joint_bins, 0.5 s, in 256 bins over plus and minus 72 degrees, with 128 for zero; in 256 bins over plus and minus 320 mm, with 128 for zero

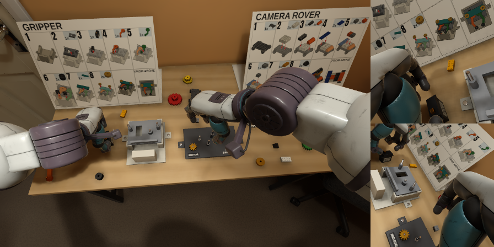R joints -2 127 37 116 113 -35 2, 694 -201 149, -1 0 -100, 71 70 0, 45, tips 20 13 151, 21 103 152, 8 54 93. L joints 117 44 -80 123 48 -101 94, 710 120 51, 2 1 -100, -93 -38 -2, 31, tips 24 -22 138, 24 -93 137, 8 -55 93. Torso joints 287. Base. Camera 456 -154 601, 49 1 -87, 3 -100 0

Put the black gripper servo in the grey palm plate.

128 128 128 128 128 128 128 95 128 128 128 128 128 128 128 128 128 127 128 127 128 127 129 129 47 128 126 127 128 131 128 128 128 128 128 128 128 128
